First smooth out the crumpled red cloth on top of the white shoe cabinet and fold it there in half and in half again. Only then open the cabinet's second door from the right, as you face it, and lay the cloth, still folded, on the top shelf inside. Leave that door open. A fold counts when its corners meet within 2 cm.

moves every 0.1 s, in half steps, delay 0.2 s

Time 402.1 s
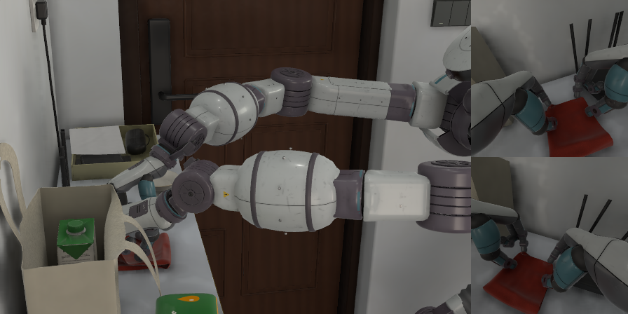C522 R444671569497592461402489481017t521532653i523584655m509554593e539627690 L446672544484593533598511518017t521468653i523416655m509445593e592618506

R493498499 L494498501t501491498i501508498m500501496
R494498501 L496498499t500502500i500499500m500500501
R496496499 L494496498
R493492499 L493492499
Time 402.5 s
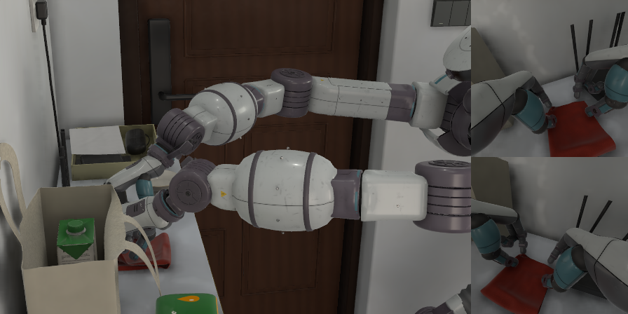C522 R442670569497592461402489481016t521532653i523584655m509554593e539627689 L445671544484593533598511518006t522461652i524422653m509446590e591619507

R490488497 L490488500
R488484499 L490486500
R490480497 L488482499
R488478499 L490480497
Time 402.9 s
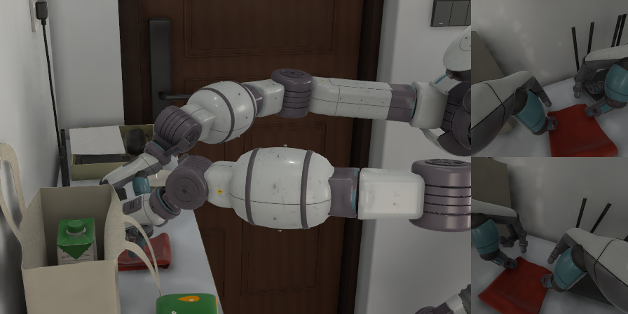C522 R440668568497592461402489481016t521532653i523584655m509554593e539627687 L443669544484593533598511518015t521467653i523417654m509445593e590619508

R494476498t500498500i499502500 L492476497t500503500i499497500
R497470500t500496500i499505500e502480494 L498470499t500507500i499493500e501482506
R506464505 L508464503t500510500i499490500
R522462514499498504500 L522460507498498503500t500511500i499489500
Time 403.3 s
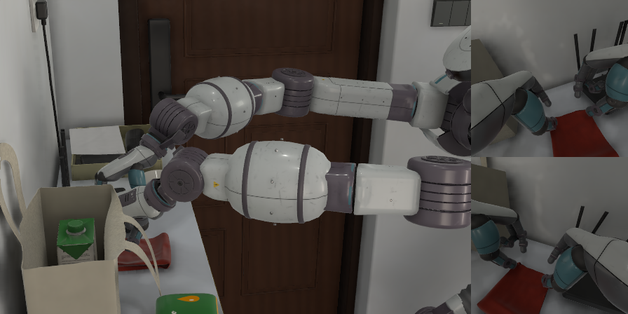C522 R439663568497592461402489481018t521531653i523585655m509554593e539626684 L441665543484593533598511518017t521468653i523416654m509445593e588618510

R535462527499496512500 L540462511492496507500t500501500i500499500
R551466542498494516500 L559462515490494510500t500501500i499500500
R562470553498492519500e513476611 L574466519487492513500t500503500i499498500e569438457
R567472560497492520500e517478615 L580470521487492513500t500508500i500492500e569452457
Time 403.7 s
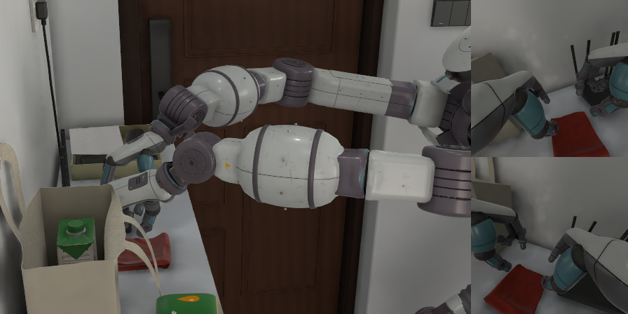C522 R444656572492592461404483479023t521528653i522588655m509554593e539621692 L447657545480593529597515520030t521477653i522407654m509445593e593611507

R569474558497490520500e521488610 L581472522487492513500t500510500i500490500e563482455
R564476555497490518500e524494602 L575476520486492512500
R557482547498492516500 L565478517487492510500e544504466
R543486539499494512500 L549482515492494507500e529520472
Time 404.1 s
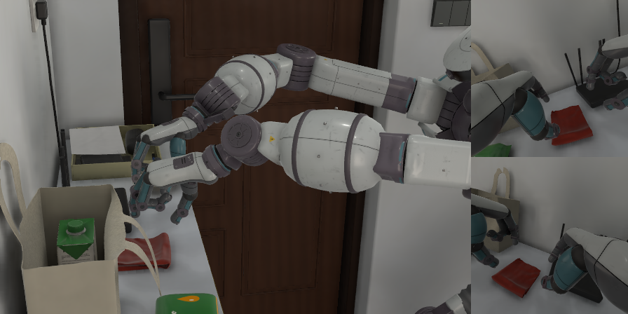C522 R458649585480588458409467474023t521528653i522588655m509554593e543617716 L464650550468593518593528524042t521484653i522399655m509445593e608602497

R527494524499496507500 L532494507495496504500e516520482
R511496509 L512496501e508504493
hold
L498502499
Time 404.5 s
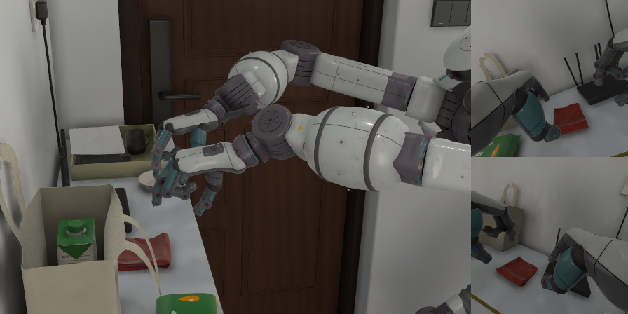C522 R466646592474586456413459472023t521528653i522588655m509554593e547617730 L473646552462592511590535526045t521487653i521397655m509445593e615604491

hold
hold
R500500500500498500500i500499500 Lt500498500i500501500
R498502496503496500500t501497500i500502500 L504500495t500495500i500504500
R493504492506492502500t500493500i499506500 L511500493t500491500i500507500
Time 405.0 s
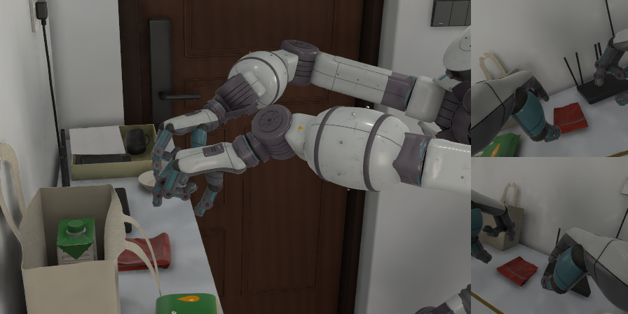C522 R466646592474586456413460471023t521528653i522588655m509554593e547617731 L473646552462592511591534526045t521487653i521397655m509445593e615604491

R491504483510486503500t500490500i499509499 L519500485499502502500t500489500i500510500
R488506476516480502500t500489500i499511499 L527500478499504502500t500490500i501511500
R487508467520476503500t500489500i500510500 L535500471499504502500t500499500i500503500
R485510463522472504500 L540500468499504502500t501494499i501507499m500500497
